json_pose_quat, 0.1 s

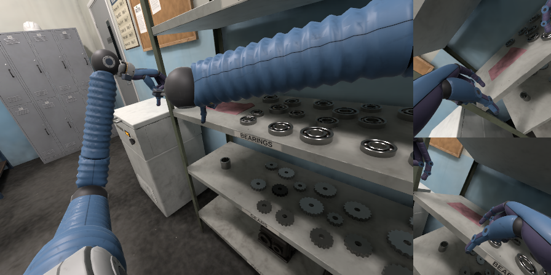R 510 548 1057, 34 45 -82, 86 20 47, 38, tips 15 4 143, 15 79 142, 6 34 81, -9 31 70. L 479 793 1090, 34 0 -94, -94 0 -34, 36, tips 16 -6 144, 15 -79 142, 7 -34 81, -9 -31 70. Camera 147 81 1253, 52 73 -45, 75 -64 -16
{"right": {"position": [0.510, 0.548, 1.057], "rotation": [0.009, 0.559, 0.774, 0.297], "gripper": 0.038, "thumb": [0.015, 0.004, 0.143], "index": [0.015, 0.079, 0.142], "middle": [0.006, 0.034, 0.081], "ring": [-0.009, 0.031, 0.070]}, "left": {"position": [0.479, 0.793, 1.090], "rotation": [0.121, -0.695, 0.697, -0.124], "gripper": 0.036, "thumb": [0.016, -0.006, 0.144], "index": [0.015, -0.079, 0.142], "middle": [0.007, -0.034, 0.081], "ring": [-0.009, -0.031, 0.070]}}

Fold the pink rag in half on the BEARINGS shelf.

{"done": true}
